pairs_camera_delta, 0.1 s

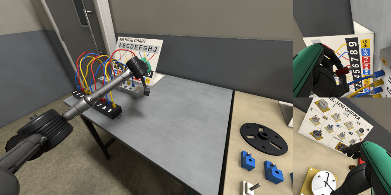R 539 42 2, 6 78 62, 71 -47 53, 96, tips 15 -12 123, 21 106 124, 4 106 125, -13 107 122, -28 104 102. L -49 -137 619, -52 -1 86, -78 42 -47, 1, tips 17 -35 105, 18 -57 107, 6 -45 62, -10 -43 55, -22 -42 51. Base. Head 15 26. Camera 412, -6 -79 -61

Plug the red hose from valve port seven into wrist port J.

R: position x=+0 y=+0 z=+0 | L: position x=-11 y=-1 z=+19 rotation rx=+1.4 ry=-0.1 rz=+1.1 grip=-1 thumb thumb_x=+4 thumb_y=-21 thumb_z=-14 index index_x=+5 index_y=+21 index_z=-15 middle middle_x=+0 middle_y=+1 middle_z=+1 ring ring_x=+0 ring_y=+0 ring_z=+0 little little_x=+0 little_y=+0 little_z=+0 | head pan=+0.0 tilt=+0.1
